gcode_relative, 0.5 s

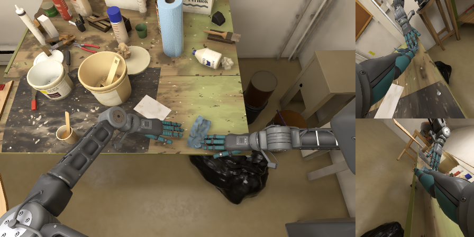R 393 15 767, 14 16 -98, 25 95 20, 30, tips 56 104 74, 27 144 97, 4 155 101, -17 144 99. L 477 281 805, 10 -11 -99, 7 99 -10, 27, tips 56 -104 74, 27 -144 97, 4 -148 108, -17 -141 102. Base. Camera 145 215 1587, 46 -3 -89, -13 -99 -4

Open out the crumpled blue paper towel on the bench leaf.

T1 G91 G1 X0.0 Y0.0 Z0.0 A0.0 B0.0 C0.0 S14.4
T1 M100 (index) -0.1 -0.5 -0.9
T1 M100 (middle) 0.9 -1.4 0.7
T1 M100 (ring) 0.1 1.0 -1.0
T2 G91 G1 X-11.5 Y39.9 Z59.0 A5.6 B0.0 C0.6 S29.6
T2 M100 (index) 0.0 0.2 -1.1
T2 M100 (middle) 0.1 -2.9 -2.8
T2 M100 (ring) 0.1 2.0 2.1
